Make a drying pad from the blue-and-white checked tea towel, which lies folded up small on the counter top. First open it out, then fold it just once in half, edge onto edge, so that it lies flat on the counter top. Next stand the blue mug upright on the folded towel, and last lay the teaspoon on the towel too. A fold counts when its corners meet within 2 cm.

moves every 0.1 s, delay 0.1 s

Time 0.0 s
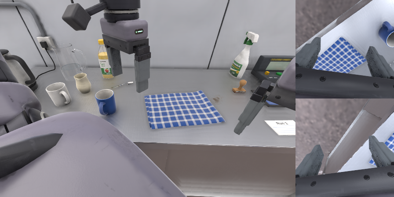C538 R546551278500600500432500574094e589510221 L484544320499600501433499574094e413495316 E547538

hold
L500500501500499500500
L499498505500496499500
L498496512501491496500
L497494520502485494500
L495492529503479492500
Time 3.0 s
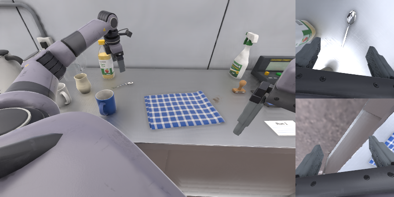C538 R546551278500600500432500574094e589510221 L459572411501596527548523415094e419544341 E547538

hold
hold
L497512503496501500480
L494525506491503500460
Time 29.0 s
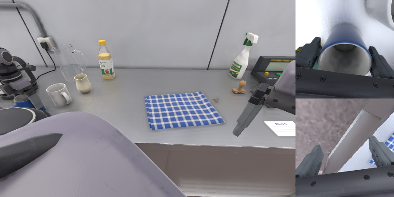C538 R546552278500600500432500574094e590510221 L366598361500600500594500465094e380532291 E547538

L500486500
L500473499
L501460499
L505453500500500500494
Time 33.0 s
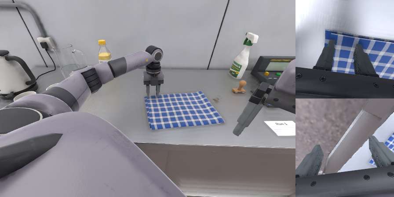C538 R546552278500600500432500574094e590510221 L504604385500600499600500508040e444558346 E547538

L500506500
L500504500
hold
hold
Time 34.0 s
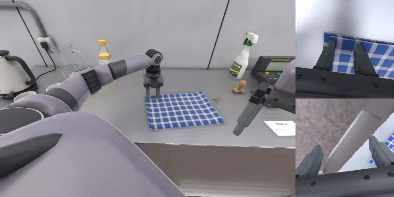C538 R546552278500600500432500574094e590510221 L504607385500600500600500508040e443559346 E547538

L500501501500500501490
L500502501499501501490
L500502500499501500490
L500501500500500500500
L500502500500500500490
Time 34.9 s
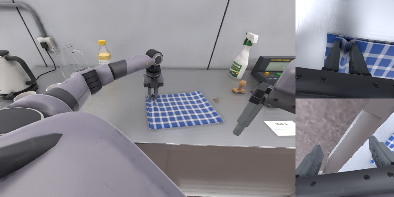C538 R546552278500600500432500574094e590510221 L504607385500600500600500508020e444559346 E547538

L500502500500500500490
L500501500500500500490
hold
hold
L500502500499500500495
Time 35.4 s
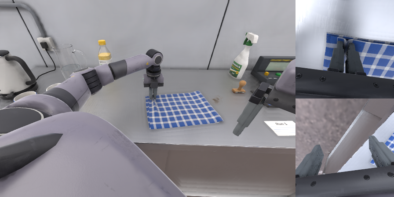C538 R546552278500600500432500574094e590510221 L504607385500600500600500508010e444559346 E547538

L500502500499500500495
L500501500500500500495
hold
hold
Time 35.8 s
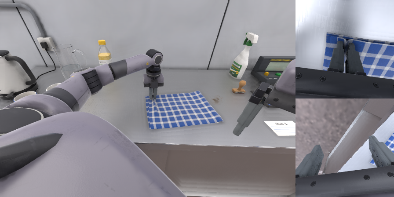C538 R546552278500600500432500574094e590510221 L504607385500600500600500508005e444559346 E547538

hold
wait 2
L504491497
L509480494
L516471490
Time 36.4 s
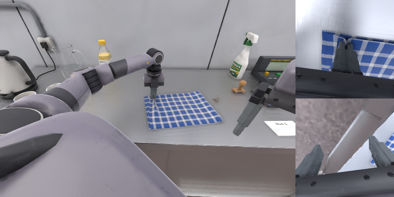C538 R546552278500600500432500574094e590510221 L505604384500600500600500508003e444559346 E547538

L520468488
L526471485499500500500
L531476484
L534485482e527490501
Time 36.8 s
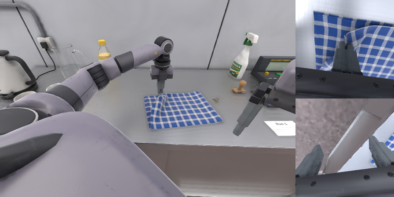C538 R546552278500600500432500574094e590510221 L515592379500600500600500508003e451556347 E547538

L536493482e528490500
L537504483
L536513483
L534520484
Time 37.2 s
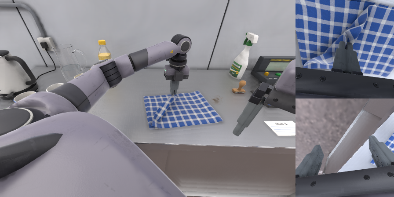C538 R546552278500600500432500574094e590510221 L529591371500600500600500508003e462553347 E547538

L529522486
L524522489
L518520491
L510512495
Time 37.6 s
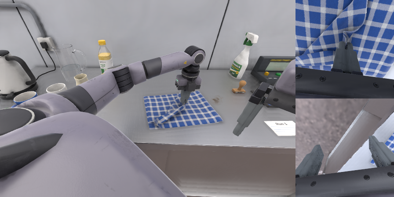C538 R546552278500600500432500574094e590510221 L541599366500600499600500508003e473556344 E547538

hold
L500500500
hold
hold
L500500500500500500527
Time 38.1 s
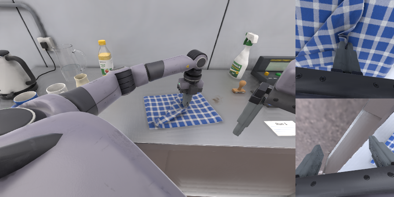C538 R546552278500600500432500574094e590510221 L543601365500600500600500508003e474557343 E547538

hold
hold
hold
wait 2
L500498500500500500506
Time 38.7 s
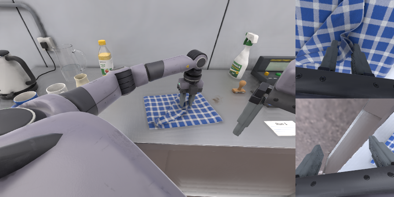C538 R546552278500600500432500574094e590510221 L543601365500600500600500508030e474557343 E547538

L499486501
L496474503500500500504
L485470508
L473474513501500500500
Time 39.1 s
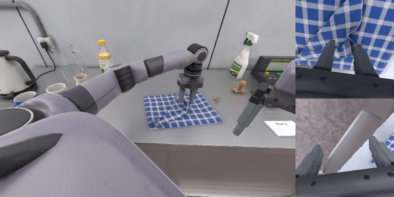C538 R546552278500600500432500574094e590510221 L541594366500600500600500508040e474555344 E547538

L462486518
L458495520
L456501521
L456502521
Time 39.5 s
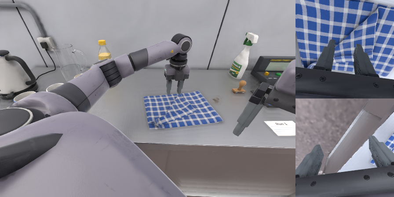C538 R546552278500600500432500574094e590510221 L526589373500600501600500508040e462552347 E547538

L456506520
L459511519
L467519515
L478525510
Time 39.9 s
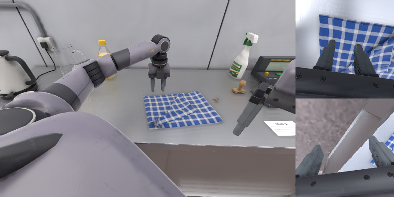C538 R546552278500600500432500574094e590510221 L508593382500600500600500508040e448553348 E547538

L485525507
L490521505
L495512503
hold
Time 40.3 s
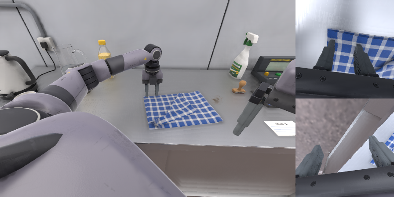C538 R546552278500600500432500574094e590510221 L502602384500600500600500508040e442556347 E547538

hold
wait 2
L510494497500513499507
L521489494500526499513
L527487492500532500500
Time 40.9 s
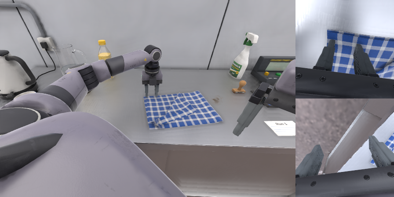C538 R546552278500600500432500574094e590510221 L504602384500600500600500502040e442556347 E547538

L526488492500532500518
L525490493500532500500
L525492493500532499500
L525496493500531500500
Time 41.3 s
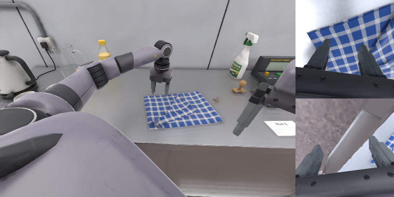C538 R546552278500600500432500574094e590510221 L514597381500600500590500456058e451554348 E547538

L524499493500531500500
L522503493500531500500
L522504493500532499500
L523504493500532499500
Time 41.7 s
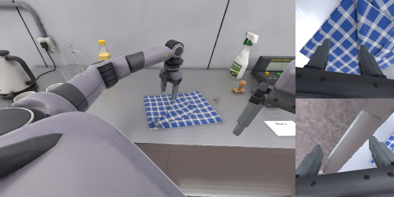C538 R546552278500600500432500574094e590510221 L524596378500600500561500421058e460553347 E547538

L523504493500531499500
L522505493500531500500
L520506494500530500500
L516511495500523500500
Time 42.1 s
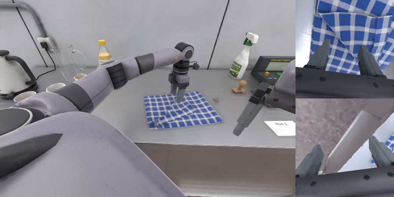C538 R546552278500600500432500574094e590510221 L534598375500600500520500402058e468553346 E547538

L511515496500514499500
L506518498
L502517499500502500500
L500511500
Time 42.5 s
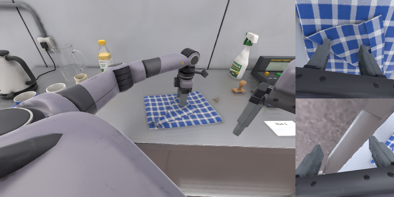C538 R546552278500600500432500574094e590510221 L539603373500600500496500400058e473555344 E547538

hold
hold
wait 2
L500501500
L500503500
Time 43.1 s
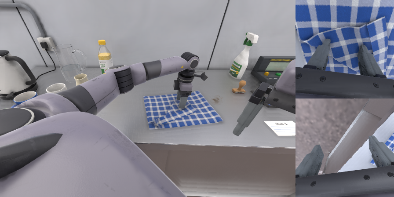C538 R546552278500600500432500574094e590510221 L539606373500600500495500400058e473556344 E547538

L500505501
L500505501
L501504500500498500500
L502504499500495500500
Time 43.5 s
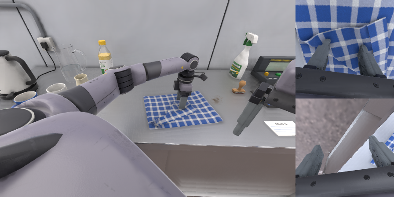C538 R546552278500600500432500574094e590510221 L539607373500600500496500400058e473556344 E547538

L504504499500491500500
L507503498499487500500
L509503498499484501500
L510503498499482501500
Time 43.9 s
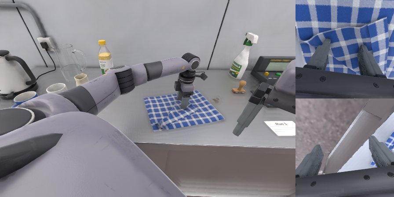C538 R546552278500600500432500574094e590510221 L541607373501600500507500400058e475556344 E547538

L510503497500480500500
L511503497500480500500
L511503497499480500500
L511503497499480500500
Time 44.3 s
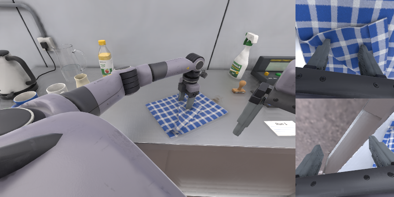C538 R546552278500600500432500574094e590510221 L545607372501600501534500406058e479556342 E547538

L510503498500480501500
L511503497500480501500
L511503497499480500500
L511503497499479500500
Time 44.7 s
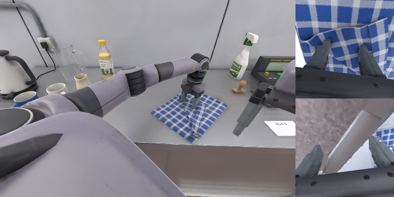C538 R546552278500600500432500574094e590510221 L549607371500600501559501419058e484556340 E547538

L511503497500479500500
L511503497500480500500
L511503497500480500500
L511503498499480500500
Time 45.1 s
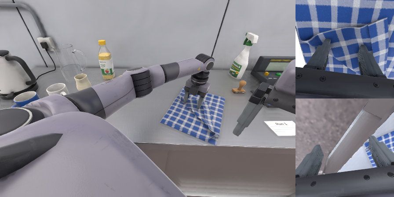C538 R546552278500600500432500574094e590510221 L554607370500600501580500440058e489555337 E547538

L511503497499480500500
L511503497500479500500
L511503497500480500500
L511503498500481500500
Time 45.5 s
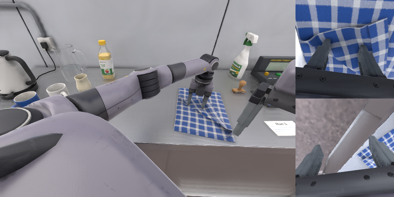C538 R546552278500600500432500574094e590510221 L558606370500600501594500465058e495553334 E547538

L510503497500483500500
L508503497500484500500
L507503498499487500500
L505503499499491500500
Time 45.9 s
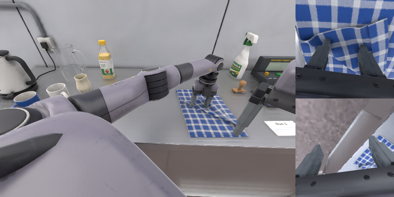C538 R546552278500600500432500574094e590510221 L562606369500600501599500489058e501552329 E547538

L504503499500494500500
hold
hold
hold
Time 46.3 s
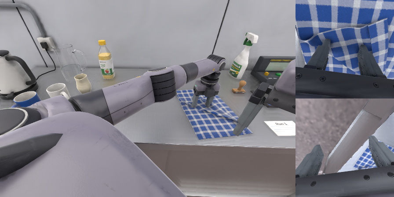C538 R546552278500600500432500574094e590510221 L563606369500600501600500499058e505550326 E547538

L500487497499499500500
L499475492499498501495
L496473484499498500496
L494478476499497500500
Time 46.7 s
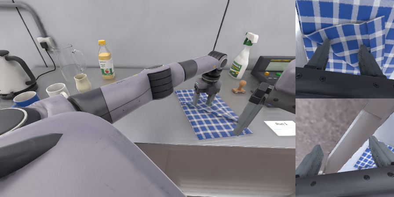C538 R546552278500600500432500574094e590510221 L563601367500600500600500500058e502549328 E547538

L491484471499497500490
L490490461499496501500
L488496454500495501489
L487500450500495500500
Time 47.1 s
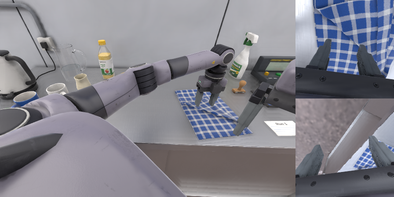C538 R546552278500600500432500574094e590510221 L560594355500600500600500504054e491552337 E547538

L488503453499496500486e484507507
L490510460499497501500e489506504
L492516468499498501500
L495522479
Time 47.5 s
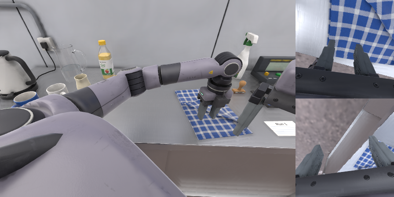C538 R546552278500600500432500574094e590510221 L554596336500600501599500510040e484556340 E547538

L498519489
L499512495
hold
hold
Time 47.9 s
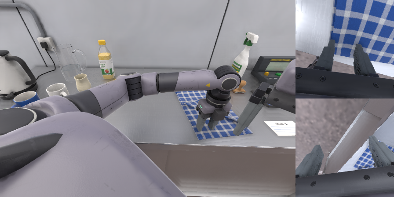C538 R546552278500600500432500574094e590510221 L553603330500600500599500511040e482560340 E547538

L501503499
L502506499
L502509499
L501508499
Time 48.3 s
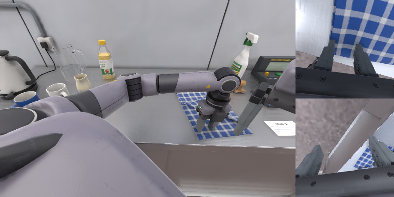C538 R546552278500600500432500574094e590510221 L553604330500600500599500511040e482561339 E547538

L500506499
L500504500
hold
hold
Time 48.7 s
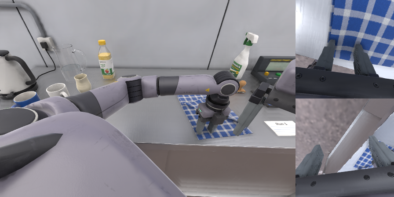C538 R546552278500600500432500574094e590510221 L553607329500600500599500511040e482562339 E547538

hold
L500501500500499499490
L500501500500499499490
L500501500501500500490
hold
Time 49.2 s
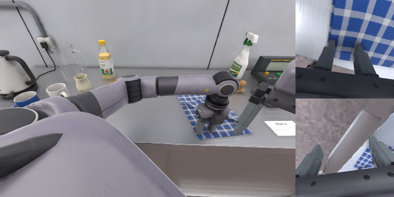C538 R546552278500600500432500574094e590510221 L553607330501600500599499512040e482562339 E547538

L500501500500500500490
L500501500500500500490
L500501500500500500490
L500501500500500500490
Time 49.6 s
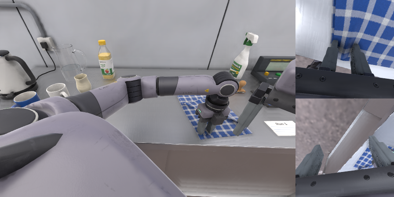C538 R546552278500600500432500574094e590510221 L553607330500600500599500512020e482562339 E547538

L500501500500500500490
L500501500500500500490
hold
L500501500500500500493
L500501500500500500495
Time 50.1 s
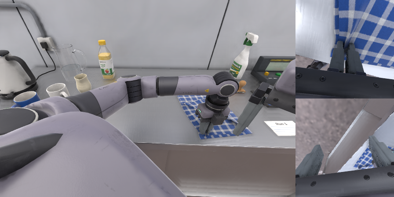C538 R546552278500600500432500574094e590510221 L553607330500600500599500512010e482562339 E547538

hold
hold
hold
L501501499499501500500
hold
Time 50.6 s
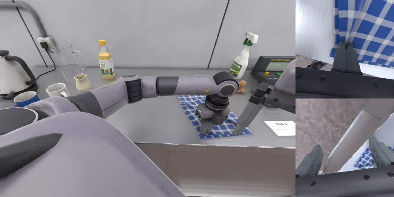C538 R546552278500600500432500574094e590510221 L553607330500600500599500512003e482562339 E547538

hold
L500501500
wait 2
R502503503500508500493 L498490506500501500500
R505507506500515500487 L495478513
R506509508500519500500 L493468520500502500500
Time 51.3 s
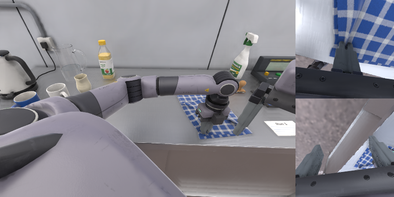C538 R546552278500600500435500576094e590510221 L553606330500600500599500510003e482562339 E547538

R505508508500519500480 L491465524500503500500e492477508
R505508508500519500500 L489465528500507500500e490476508
R505508508500519500473 L486469531500511500500e488473508
R506508508501519500500 L484472534500514500500e485476507
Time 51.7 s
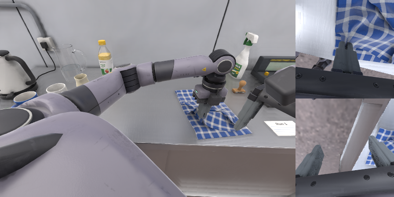C538 R549556281500600500458500591079e589510222 L549592340500600500600500505003e479553343 E547538

R506508508501519500494 L483475535500515499500e485481507
R506509508500519500500e497503502 L481478535500516500500
R505509508500519500493 L480479535501516500500
R504507508500519500500 L480482532501517500500
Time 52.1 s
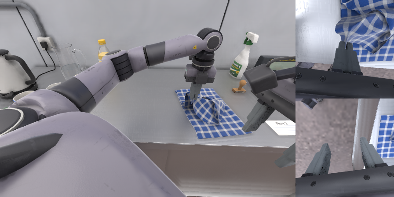C538 R551559285499600500486500599061e589510223 L542580354500600500599500484003e473544345 E547538

R504509507500519500494 L480489528500518500500
R504508509500518500500 L480492525500519500500
R504509509500518500493 L480494523500519500500
R503509509500519500500 L480495522500519500500
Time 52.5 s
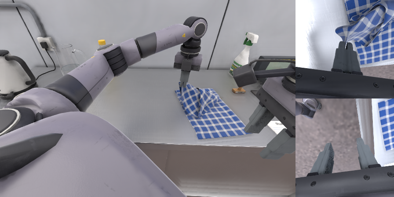C538 R553563288500600500513500599048e588511224 L534575367500600500591500459003e468541347 E547538

R503508508500518500500 L482497519500517499500
R502505505500511500500e501508505 L488498512501510499500
Re506517505 L496499504501504500500
Re507522505
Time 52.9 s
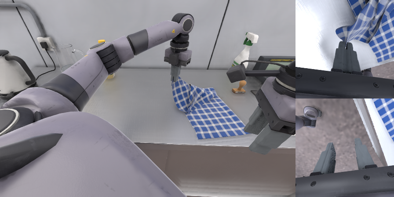C538 R554566291500600499536501593041e587513226 L527574374501600500580500439003e463540347 E547538

R501501500501500499503e506523506
R501505505501506500500e503519506
R501510512502513501500
R502515517502517502500
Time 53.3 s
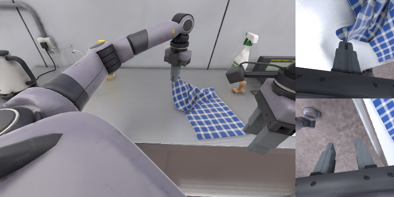C538 R554567292500600501539500592041e589522229 L527574375500600500579500439003e463540347 E547538

R501516519503518503496
R500517520503519503500
R499517521504519502500
R498517521504518502506
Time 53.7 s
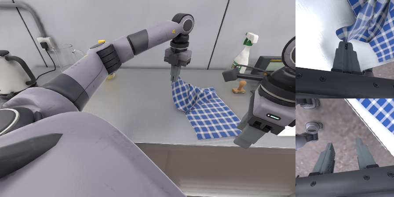C538 R555573300497600504562499579044e588526232 L527574375500600500579500439003e463540348 E547538

R499517521504518503500
R499517521503519503500
R499517521503519503500
R499517520504518502500
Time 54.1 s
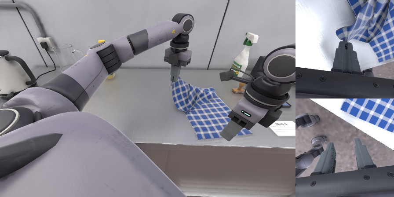C538 R554581308495599510581498559040e585530236 L527574375500600500579500439003e463540348 E547538

R499516519504518502500
R499516519503518502500
R499517519503518503500
R499522520503516502500
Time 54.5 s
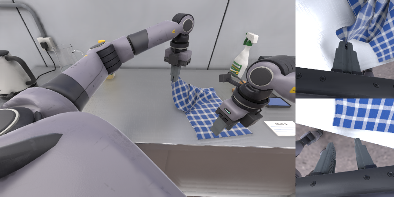C538 R554587317495599516594499535040e581534240 L527574375500600501579500439003e463540348 E547538

R499527524502514500500
R499527523500511500500
R499524519500509500500
R500515511501506500500 L500500500
